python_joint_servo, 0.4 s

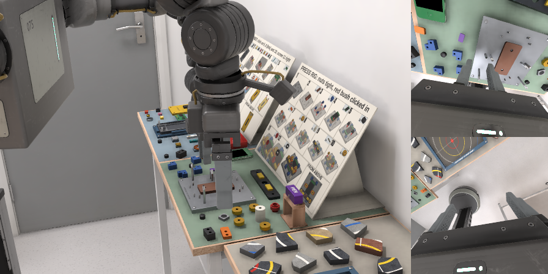R joints -38 141 31 110 -58 29 148, 488 -385 343, 0 0 -100, 0 -100 0, 110. L joints 89 38 -120 115 -61 -13 -1, 432 273 73, 1 -1 -100, 28 -96 1, 33. Torso joints 826. Base. Camera 495 -1078 699, -4 92 -39, 100 2 -5
right.servo_j([-0.669, 2.457, 0.540, 1.912, -1.013, 0.501, 2.587])
right.gripper.move(0.110)
left.servo_j([1.557, 0.671, -2.099, 2.006, -1.071, -0.233, -0.011])
left.gripper.move(0.033)
torso.move(0.826)
base.move(0.000, 0.000, 0.000)

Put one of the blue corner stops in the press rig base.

right.servo_j([-0.671, 2.459, 0.540, 1.910, -1.013, 0.501, 2.586])
left.servo_j([1.503, 0.805, -2.164, 1.994, -0.980, -0.296, -0.160])
